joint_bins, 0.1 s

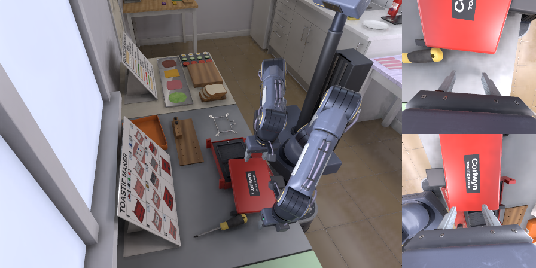R joints -63 65 2 44 -17 98 -21, 332 253 959, 4 -19 -98, 100 -5 5, 60. L joints 18 16 -31 96 5 62 -143, 346 475 853, 4 -20 -98, -100 5 -5, 60. Torso joints 405. Base. Camera 662 840 1691, -14 -71 -69, -98 20 -1

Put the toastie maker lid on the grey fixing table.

129 124 126 137 126 127 129 140 130 130 130 127 132 132 124 139 128 128 128 128
